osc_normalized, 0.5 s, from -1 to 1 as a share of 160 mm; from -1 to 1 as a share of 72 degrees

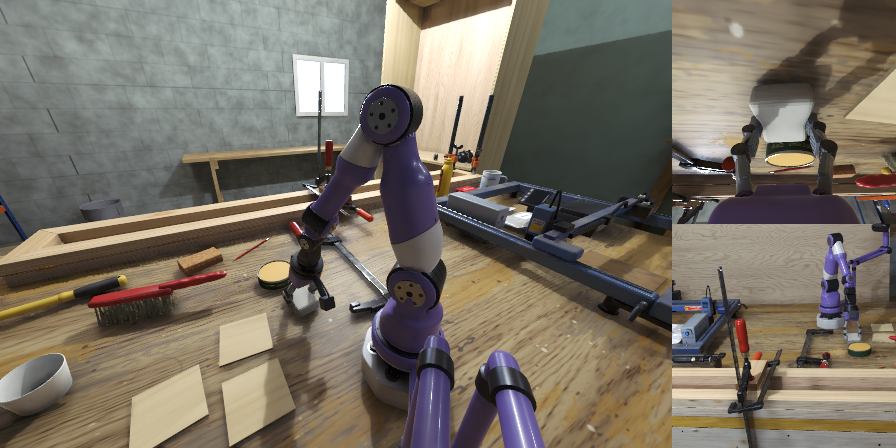R 249 -92 24, 28 -19 -94, 57 82 0, 51. Camera 28 312 438, 27 -86 -43, -95 -30 0

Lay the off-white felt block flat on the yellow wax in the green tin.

[0.004, -0.014, 0.107, 0.000, 0.000, 0.000, -0.14]
